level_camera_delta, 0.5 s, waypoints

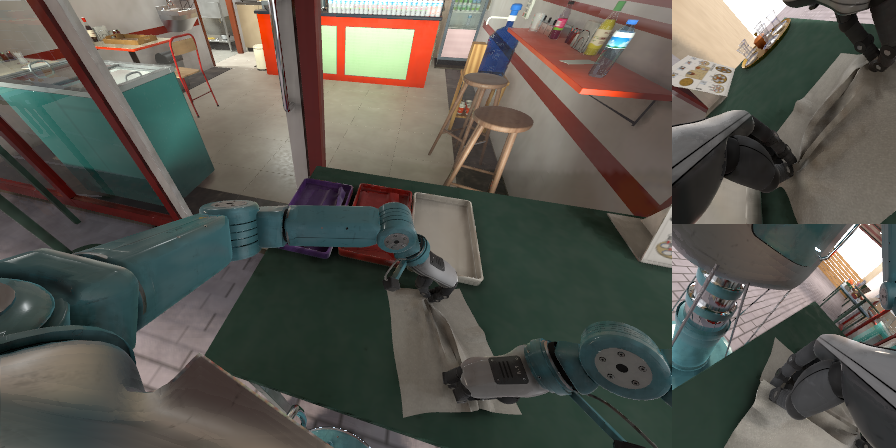R 225 510 86, 0 100 0, -99 0 11, 0, tips 18 43 122, 23 54 125, 4 55 124. L 205 511 270, 0 100 0, -99 0 11, 0, tips 12 -47 121, 21 -56 125, 4 -58 125. Base. Head 28 46. Camera 536, 0 72 69, 100 0 0

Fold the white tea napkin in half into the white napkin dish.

R499467501499495500500t502524488i496482492m501490495 L503465501500496500500t507479489i498519492m500509496 B500500500
